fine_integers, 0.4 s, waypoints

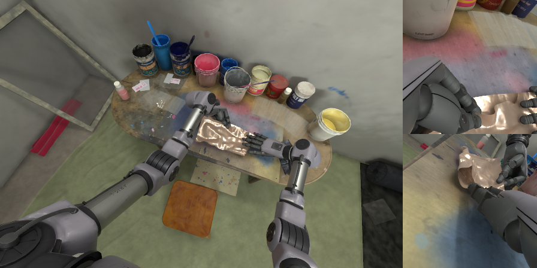R 567 -129 475, 5 21 -98, 12 97 21, 29, tips 56 104 75, 30 143 97, 5 153 102, -20 145 98, -45 124 84. L 619 66 532, -36 -71 -61, -90 9 42, 0, tips 14 -38 125, 21 -50 125, 5 -49 126, -12 -41 58, -27 -39 53. Base. Camera 215 26 1248, 38 18 -91, 42 -91 0
56716,-12902,47526,1994,30820,3292,2932,5575,10380,7458,3027,14302,9702,500,15323,10198,-2008,14456,9790,-4462,12357,8379,61925,6607,53246,16559,-15116,3003,0,1446,-3847,12520,2061,-4966,12539,500,-4852,12592,-1154,-4076,5776,-2744,-3888,5270,0,0,0

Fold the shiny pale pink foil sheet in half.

56329,-14055,49165,2088,30946,3268,2913,5586,10409,7471,3034,14254,9705,450,15265,10265,-1999,14404,9823,-4420,12375,8416,62241,6608,53451,16383,-15288,2886,0,1762,-6215,11568,1966,-3724,12056,500,-3693,11919,-1162,-4284,5560,-2741,-3977,5097,0,-8,-2
